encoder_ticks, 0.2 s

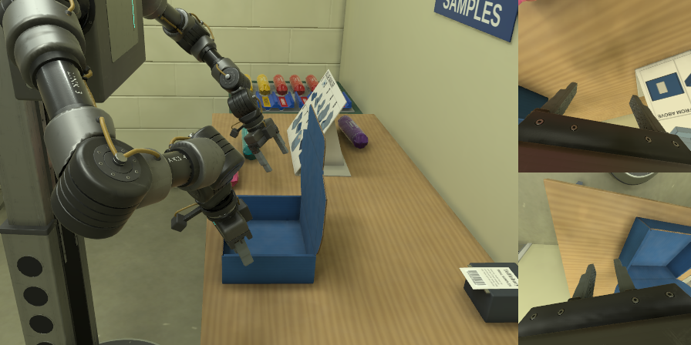R joints 45 55 -75 122 -56 -40 109, 408 -255 165, 30 23 -92, -47 88 7, 34. L joints 29 59 -70 103 -19 -40 60, 477 378 94, 53 -6 -85, 49 84 25, 95. Torso joints 939. Base. Camera 456 -1122 757, -2 90 -43, 100 3 3
2554,2670,1191,3442,1412,1590,3284,34,2375,2724,1252,3217,1829,1598,2731,95,939,0,0,2048

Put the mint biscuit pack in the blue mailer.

2554,2670,1191,3440,1413,1590,3283,34,2366,2786,1243,3187,1843,1700,2630,95,940,0,0,2048
